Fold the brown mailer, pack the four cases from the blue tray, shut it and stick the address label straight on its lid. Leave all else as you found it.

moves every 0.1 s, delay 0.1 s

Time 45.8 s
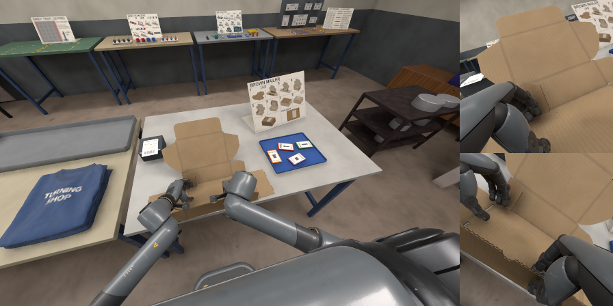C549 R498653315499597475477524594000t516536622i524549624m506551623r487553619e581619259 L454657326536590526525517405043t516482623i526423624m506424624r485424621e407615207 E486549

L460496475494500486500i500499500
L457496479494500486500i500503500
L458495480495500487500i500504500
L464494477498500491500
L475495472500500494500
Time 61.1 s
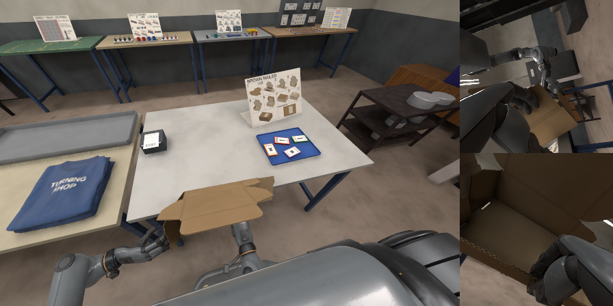C549 R501676307471564571498425566000t516535622i524548623m506551623r487553619e589616243 L434662287546528584412530538073t517498624i528409625m506408625r483408621e429617187 E486549

R497500512 L498500511m500500499 B489500500
R496500514 L497500512 B487500500
R496500515 L496500513 B486500500
R496500515 L496500514 B485500501
R496500516 L496500515 B485500501
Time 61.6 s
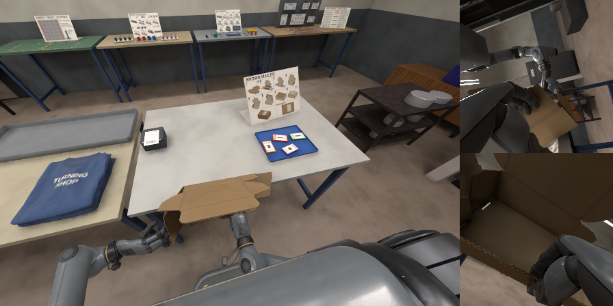C549 R499676313471564571498425566000t516535622i524548623m506551623r487553619e587617246 L433662293546528584412530538073t517498624i528409625m506409624r483408621e427619192 E486549

R496500516 L496500514 B485500500
R496500515 L496500514m500499500 B486500500
R496500514 L497500513 B486500500
R497500513 L497500512 B487500500
R497500512t506531486i498477486r500499500 L497500511 B489500500
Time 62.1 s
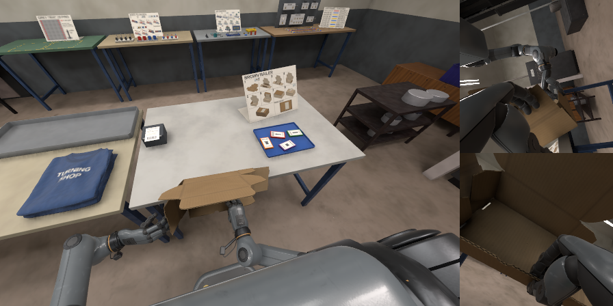C549 R497676321471564571498425566000t516535622i524548623m506551623r487553619e584618250 L431661301546528584412530538073t517498624i528409625m506408624r483408621e425620199 E486549

R497500510 L497500509 B491500500
R498500508 L498501507 B493500500
R499500505 L499500505 B495500500
R499500503
L500500501
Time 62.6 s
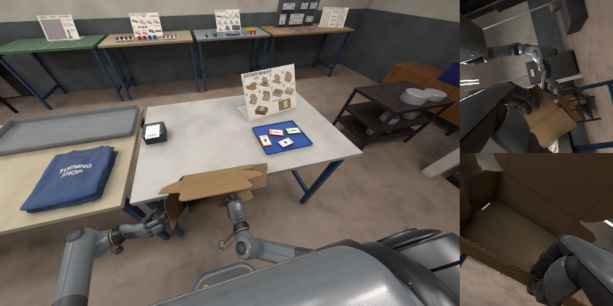C549 R496676325471564571498425566000t516535622i524548623m506551623r487553620e583619252 L429661305546528584412530538073t517498624i528409625m506408624r483408621e423621203 E486549

hold
hold
hold
R502503495497500499500 L512502500496501499500
R504507491495500497500 L523505500493502498500
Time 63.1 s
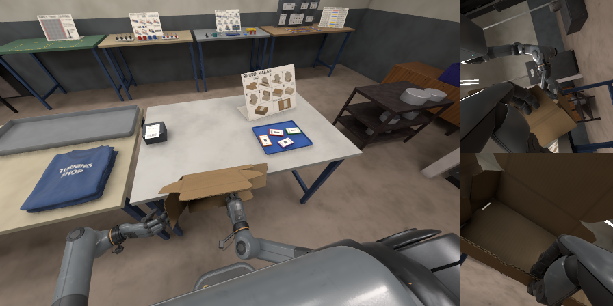C549 R496676325471564571498425566000t516535622i524548623m506551623r487553620e583619252 L429661305546528584412530538073t517498624i528409625m506408624r483408621e423621203 E486549

R505509489493499497500 L527506499492502498500
R504507488493499497500 L525506498491501498500
R504505487491499497500 L517504495489501497500
R503502485488499497500 L507502492488500497500m500500501
R503501485487500497500 L503501491488500497500m500501500
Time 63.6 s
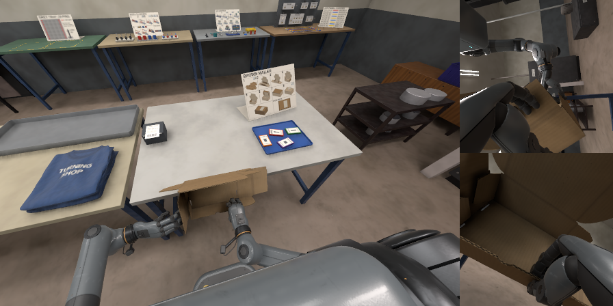C549 R499680319474574562494434575000t516535622i524548623m506551624r487553620e586617248 L441665304550540577415540534073t517498624i528409625m506408624r483408621e426621201 E486549

R503500484488500497500 L503501491488500497500m500501500
R504497484488500497500 L503498490488500497500
R504494484487500497500 L503494489487500497500i500499500
R504492483486500496500 L503493489487500497500
R504491483486500496500 L503493490487500496500
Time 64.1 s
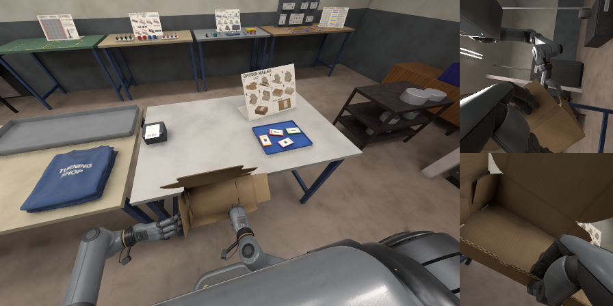C549 R501679310479588543490454588000t516535622i524548623m506552624r487553620e591614238 L443664298552554566417551523072t517498624i528409625m506409625r483408621e425620197 E486549

R503492488486500497500 L502495494487500496500
R502493494487500497500 L501496499487501497500
R501493497487500496500 L500496501487501497500
R501494497487500496500 L499496502486500497500
R500494500487501497500 L499497505487500497500
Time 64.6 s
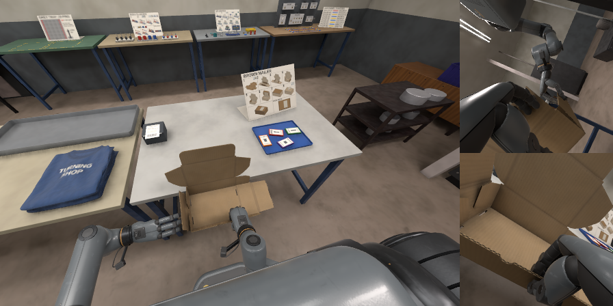C549 R503676303485597519488479597000t516536622i524548623m506552624r487554620e592613233 L444662295556565551421561510073t517498624i528409625m506409625r483408621e423619196 E486549

R499494503488501497500e496505514 L498498507488500497500
R498495505488500496500 L498499508488500497500i500498500
R498496506488500497500 L498499509489500497500
R499497504493500498500t506529487r500497499 L499500506493500498500
R500498502498500499500 L500500501
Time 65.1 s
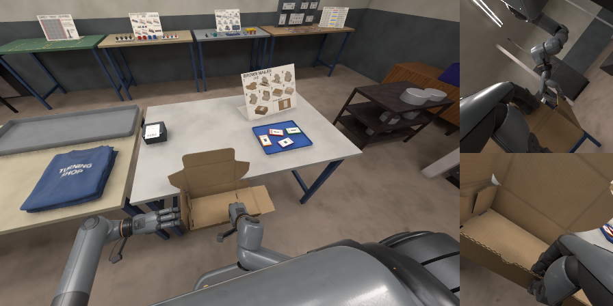C549 R502673303490599496487503599000t516536622i524548623m506552624r487554620e590615239 L443661298560572534425566494073t517498624i528409625m506409625r483408621e418619202 E486549

hold
hold
hold
hold
Li500499500
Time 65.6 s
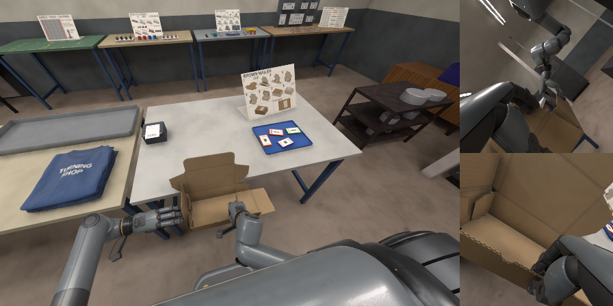C549 R502673303491599494487505599000t516536622i524548623m506552624r487553620e589615240 L443661298561572533425566493073t517498624i528408625m506409625r483408621e418619202 E486549

Li500500501
R500500502497500499500 L497500503497500500500i500501500
R499500505493500498500 L494502506492500499500i500500499
R498500507491500498500 L492503509489500498500i500500499
R498500507491499498500 L492503510488500498500
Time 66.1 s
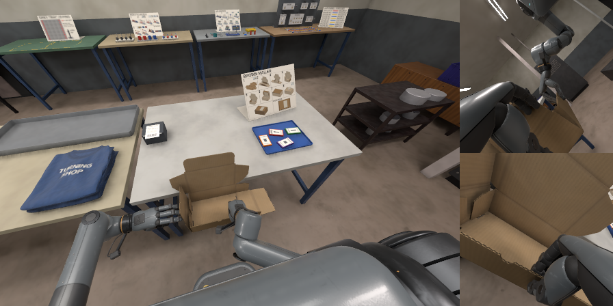C549 R502673304493599487488512599000t516536622i524548623m506552624r487553620e588616242 L441661300562574527426566488073t517498624i528409625m506409625r483408621e417619205 E486549

R498500506491499498500 L495503510488500499500
R498500506490500497500 L498503510488499499500
R498500507490500497500 L501503510488499499500
R498500507491500498500 L505504509488500498500
R498500505493500499500 L505503506492500499500
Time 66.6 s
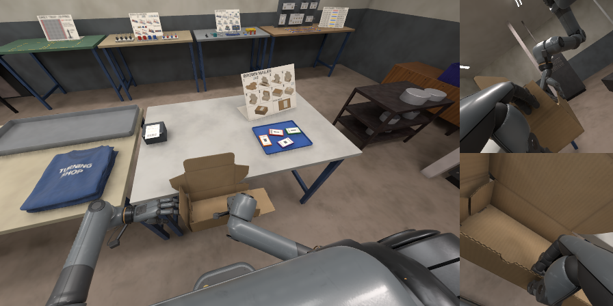C549 R502673306497595470488530595000t516536622i524548623m506552624r487553620e583619249 L440663304564576510428564473073t517498624i528409624m506409625r483408621e413619214 E486549

R499499503 L503501503497500500500
Lm500499500
R499498502 L501500500
Li500502501m500501500r500501500
L505498501t500494500i499508500m500507500r501507500
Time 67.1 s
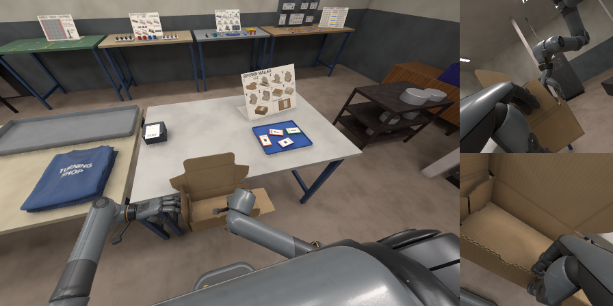C549 R502673307498594465488534593000t516535623i524548623m506551624r487553620e582619251 L441663305564576506428563469072t517498624i528409624m506409625r483408621e413619216 E486549

R499499501 L511495503500500501500t500489500i499512500m500512500r501512500
R500499500 L516494504500500502500t500489500i499511500m500512500r501512500
Ri498478486m500496497r500496498 L518494505t500490500i499511500m500512500r501512500
R499499501 L518496505t500491500i500505500m500505500r500505500
L518499505t500496500r500505500
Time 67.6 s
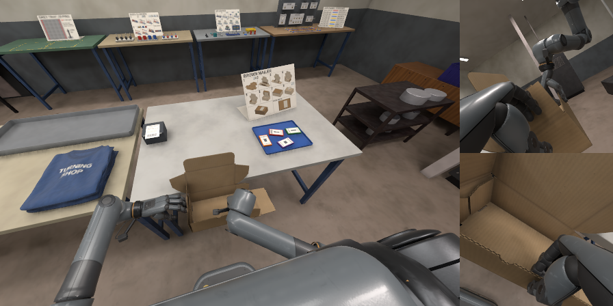C549 R502673306498594466488534593000t516535622i524548623m506551623r487553620e582619251 L448661307563577506427562469042t517485624i526426625m506427624r485424621e414619215 E486549

L517502504t500491499i499506499m500502500r500503500
L515505503t501478495i499513497m500508498
L513507502t503470490i499515496m500510497
L510508502t500505501i501492502m500495502
L507508501i501486503m500491503
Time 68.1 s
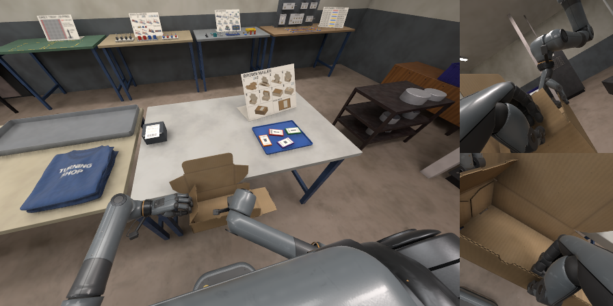C549 R502674306498594466488534593000t516535622i524548623m506551623r487553620e582619251 L456662309563577506427562469003t519459618i525442621m506436622r485430620e417621216 E486549

L505508500m500489504
L504506500i501488502m500492502
L502504501500500501500i501492502
L501503501499500502500
R498498501500500500500 L500503501499500503500
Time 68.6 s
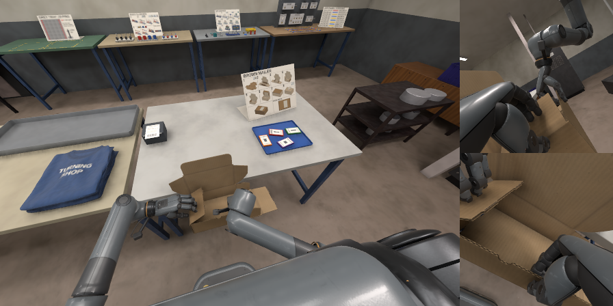C549 R502674306499594466488534593000t516535622i524548623m506551623r487552619e582619251 L457665309563578506427561469037t517478624i526425625m506425625r485428621e418621217 E486549

Ri498478487m500497499r500498499 Li500499500m500500499
Lm500501500
R498499501 Li500501500m500503499
Li500502500m500504500
Li500503500
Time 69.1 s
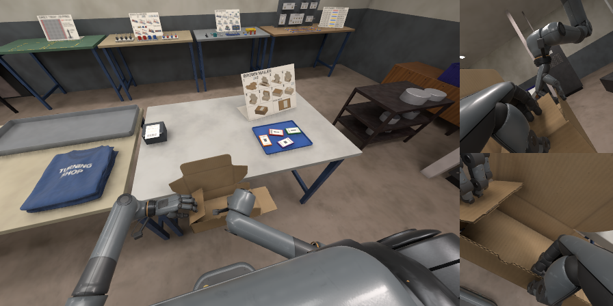C549 R502674306499594466488534593000t516536622i524548623m506552623r487553619e582619251 L457665309561579506426559469037t517479624i526425625m506426625r485428621e418621217 E486549

Lt500503500i500498500m500498500r500496500
L500501501499501500500t500509500i501491500m500491500r499491500
L500502502498501499500t500514500i502484499m500486500r499486500
L501502502t500514500i502480499m500486500r499486500
L501503500499500498500i501485499r499491500
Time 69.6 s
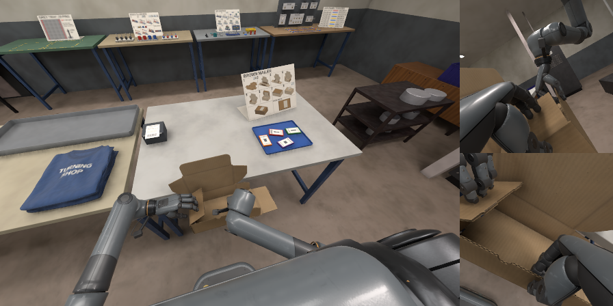C549 R502674306499594466488534593000t516535622i524548623m506551623r487553619e582619251 L457666309562579504426560469057t517489624i527414625m506417625r484417621e418621218 E486549

L502504500500499498500i500498500m500493500
L502504500501499498500i500504501m500495500
L501504500501500497500i499505501
L502504500501500496500i500503500m500497500
L503504500501499496500
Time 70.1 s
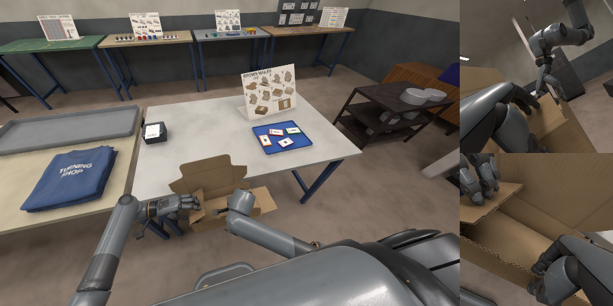C549 R502673306499594466488534593000t516535622i524548623m506551623r487553619e582619251 L458667309566575505430564469070t517496624i528409625m506409624r484410621e419621219 E486549

L503504500501499496500
Rm500496498r500499500 L503504500501499496500
L503504501501499496500m500501500
hold
L501501500500500499500
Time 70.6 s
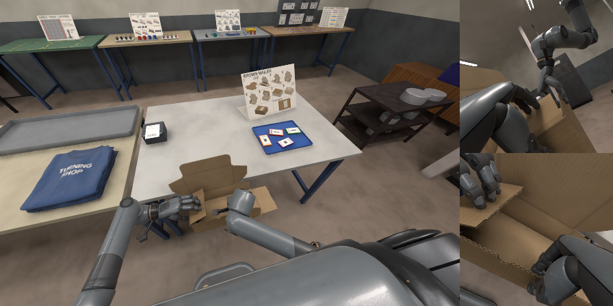C549 R502674306499594466488534593000t516536622i524548623m506551623r487553620e582619251 L460669310571570508436570469070t517496624i527411625m506408624r484410621e421622220 E486549

Lm500502500
hold
L501501500500500501500t500498500i500503500m500503500r500503500
L502502501499501506500t500492500i499508500m500509500r501508500
L504503501497503511500t500489500i499511500m500512500r501511500
L505504500496503514500t499500500i500505500m500510500r500505500
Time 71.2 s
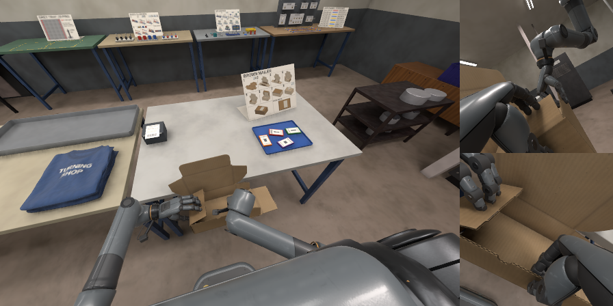C549 R502674306499594466488534593000t516536622i524548623m506551623r487553620e582619251 L460669310569572507433568469065t517494624i527413625m506411624r484414621e421622220 E486549

L505504500495503517500t500502500i500505500m500505500r500504500
L505505500495504519500t501494500m500501500r500504500
L504506501495504519500t501491500i500503500r500502500
L503506500495503518500t501490500i500504500m500501500r500503500
L503506500495503518500t500490500i500505500m500503500r500503500
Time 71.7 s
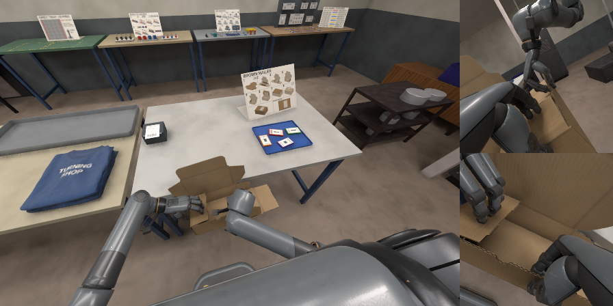C549 R502674306499594466488534593000t516536622i524548623m506551623r487553620e582619251 L461672309544590496414541469054t517490624i527420625m506419624r485422621e417621221 E486549

L503505500495503518500t501490499i499507499m500504500r500504500
L502505500495503517500t501489499i499508499m500504500r500504500
L501503500497502510500t501488498i499509499m500504499r500504500
L501501500t501487498i499508499m500505499r500504500
L501501500500500501500t501486498i499509499m500505499r500503500
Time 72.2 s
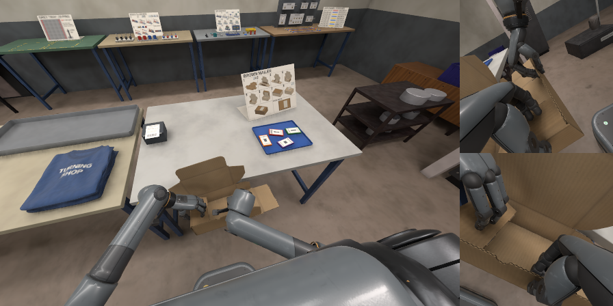C549 R502674306499594465488534593000t516535622i524548623m506551623r487553620e582619251 L461675309516598487405512471043t517484624i526425624m506424624r485428621e414619225 E486549

Rt506530486m500498499 Lt501489498i500506499m500503500r500503500
L502500500t501493500i500503500m500500501
Lt501496500i500501500r500501500
L499501499502500493500t501498500i500498501m500497501r500497500
L495504498504498484500t501504500i501491501m500491501r499489500
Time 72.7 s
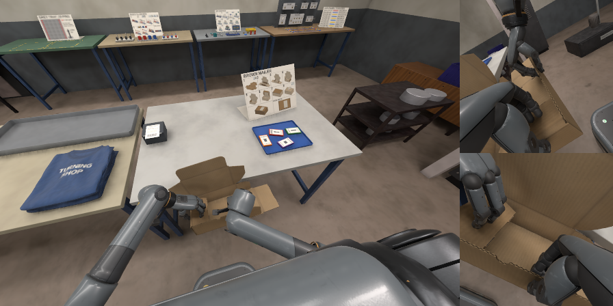C549 R502674306499594466488534593000t516536622i524548623m506551623r487553620e582619251 L461675309515598487405511471038t516483624i526429624m506427624r486432621e414619225 E486549

L494506497505497481500t500510500i501485500m500486500r499484500
L496507498505497483500t500512500i501486500m500488500r499484500
L498507499504497485500i501489499m500492499
L500507500504498485500i501493500m500496500
L501507499504498486500m500497500
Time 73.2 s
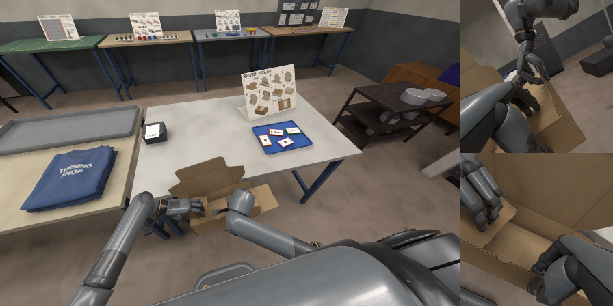C549 R502674306499594466488534593000t516536622i524548623m506551623r487553620e582619251 L460677308544590496414540469064t517493624i527413625m506413625r484413621e417620221 E486549

L500507499504497486500i500501500
L501507499504497487500i500503500
L501508500504498487500m500501500
L501506500502499491500i500503500m500502500
hold
